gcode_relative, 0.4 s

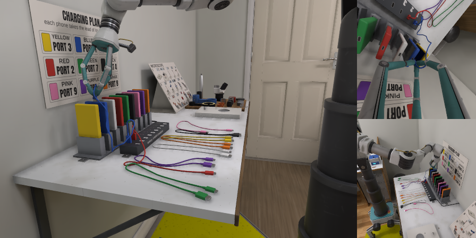R 679 -40 193, 6 42 -90, -6 90 42, 0, tips 0 -11 197, 3 2 199, -3 2 199. Base. Camera 214 562 286, 30 -92 -25, -95 -30 -2

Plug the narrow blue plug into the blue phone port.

G91 G1 X-0.1 Y-0.8 Z-2.2 A0.0 B0.0 C0.0 S73.0
